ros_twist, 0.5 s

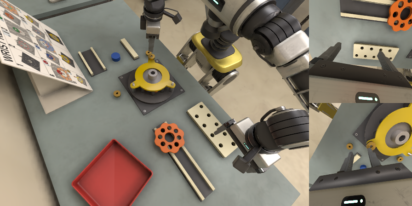R 298 -56 117, 0 0 -100, 44 90 0, 43. L 269 435 116, 0 0 -100, 0 -100 0, 110. Base. Camera 547 384 566, -27 -37 -89, -89 45 8

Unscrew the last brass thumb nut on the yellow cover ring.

right_twist: {linear: {x: 0.022, y: 0.063, z: 0.000}, angular: {x: 0.01, y: 0.00, z: -0.97}}
right_gripper: {position: 0.043}
left_twist: {linear: {x: 0.000, y: 0.000, z: 0.000}, angular: {x: 0.00, y: 0.00, z: 0.00}}
left_gripper: {position: 0.110}
cmd_vel: {linear: {x: 0.000, y: 0.000}, angular: {z: 0.000}}
